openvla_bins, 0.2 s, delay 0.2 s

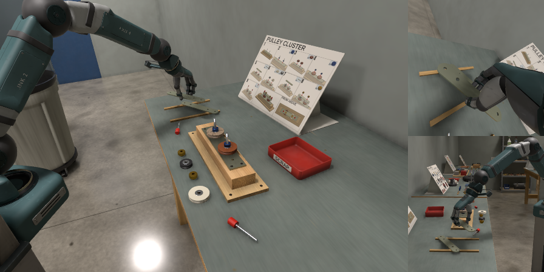R -77 -167 1086, 7 86 51, 62 -43 65, 28, tips 16 25 124, 21 68 125, 3 68 125. Base. Camera 505, -7 -86 -51

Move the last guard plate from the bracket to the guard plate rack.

125 137 144 128 125 126 35 128 128 128 128 128 128 128 128 128 128 128 128
